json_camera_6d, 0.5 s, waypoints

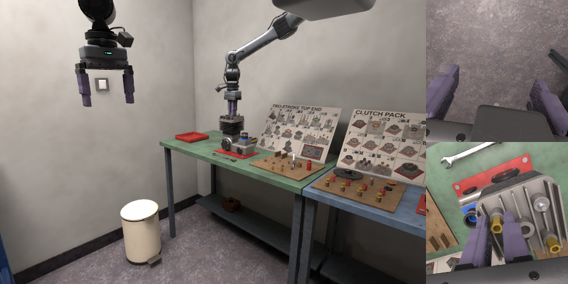R 108 -161 1272, 1 97 25, -55 -21 81, 19. L -258 -105 570, 1 97 25, 70 -19 68, 94. Base. Camera 403, -1 -97 -25
{"right": {"position": [0.108, -0.161, 1.272], "rotation": [-0.836, 0.145, -0.529, -0.548, -0.207, 0.810], "gripper": 0.019}, "left": {"position": [-0.258, -0.105, 0.570], "rotation": [-0.710, -0.172, 0.683, 0.704, -0.188, 0.685], "gripper": 0.094}, "base": [0.000, 0.000, 0.000]}

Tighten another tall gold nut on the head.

{"right": {"position": [0.107, -0.161, 1.272], "rotation": [-0.553, 0.216, -0.805, -0.833, -0.132, 0.537], "gripper": 0.000}, "left": {"position": [-0.258, -0.105, 0.570], "rotation": [-0.710, -0.173, 0.682, 0.704, -0.188, 0.685], "gripper": 0.094}, "base": [0.000, 0.000, 0.000]}
